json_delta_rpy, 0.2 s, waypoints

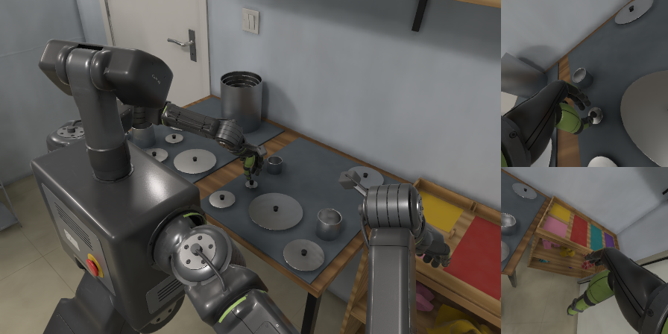R 311 -428 1070, 0 0 -100, 96 -29 0, 96, tips 15 -12 123, 21 106 124, 4 106 125, -13 107 122, -28 104 102. L 535 133 860, 0 0 -100, -99 -15 0, 19, tips 15 -30 124, 24 -64 125, 6 -63 125, -10 -40 66, -21 -39 60. Base. Camera -213 -526 1611, 60 54 -59, 68 -74 2

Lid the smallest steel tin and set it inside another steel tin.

{"right": {"position": {"x": 0.1, "y": 0.2, "z": 0.0}}, "left": {"position": {"x": -0.4, "y": 1.1, "z": -8.9}, "rotation": {"roll": -0.2, "pitch": -0.1, "yaw": 0.0}, "thumb": {"thumb_x": 0.1, "thumb_y": 0.1, "thumb_z": 0.0}, "index": {"index_x": 0.0, "index_y": 0.1, "index_z": 0.0}, "middle": {"middle_x": 0.0, "middle_y": -0.1, "middle_z": 0.0}, "ring": {"ring_x": -0.8, "ring_y": 0.0, "ring_z": 0.0}, "little": {"little_x": 0.4, "little_y": 0.0, "little_z": 0.0}}}
